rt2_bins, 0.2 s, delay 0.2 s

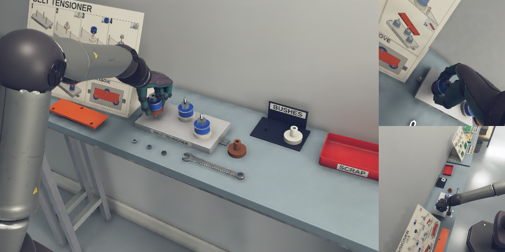R 619 80 947, 0 0 -100, 100 1 0, 39, tips 16 18 124, 24 72 125, 6 73 125, -10 41 58, -22 40 53. Base. Camera -100 -523 1641, 64 43 -64, 52 -85 -6

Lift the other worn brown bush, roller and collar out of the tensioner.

0 128 128 138 128 128 128 193 129 133 126 127 125 127 128 126 128 128 129 127 128 128 128 128 128 128
